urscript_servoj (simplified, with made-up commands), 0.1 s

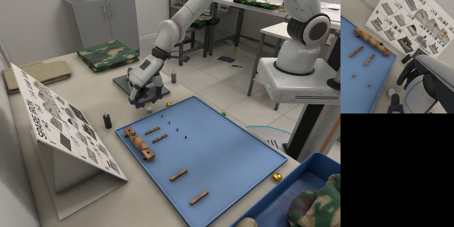R joints -15 34 99 42 21 -71, 693 240 33, 0 -2 -100, 78 62 -1, 14, tips 25 41 155, 25 92 157, 9 61 105, -14 57 94, -30 55 84. Torso joints 466. Base. Camera 537 955 551, 7 -79 -61, -100 -8 -2
servoj([-0.2589, 0.5966, 1.7229, 0.7321, 0.3696, -1.2385])
rq_move(228)
set_thumb([0.025, 0.041, 0.155])
set_index([0.025, 0.092, 0.157])
set_middle([0.009, 0.061, 0.105])
set_ring([-0.014, 0.057, 0.094])
set_little([-0.030, 0.055, 0.084])
set_torso([0.466])
set_base([0.000, 0.000, 0.0000])

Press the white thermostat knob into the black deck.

servoj([-0.2486, 0.6277, 1.7180, 0.8434, 0.3802, -1.3736])
set_thumb([0.024, 0.041, 0.155])
set_middle([0.009, 0.062, 0.104])
set_ring([-0.014, 0.057, 0.093])
set_little([-0.030, 0.056, 0.084])
set_base([0.000, 0.000, 0.0002])
